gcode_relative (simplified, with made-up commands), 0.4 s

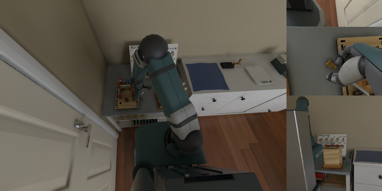R 459 144 833, 41 -44 -80, -54 59 -60, 12, tips 16 41 124, 22 67 96, 5 69 101. Base. Head -3 61. Camera 6 169 1651, 48 -3 -88, -6 -100 0

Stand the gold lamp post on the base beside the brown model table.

G91 G1 X1.1 Y-1.8 Z-22.0
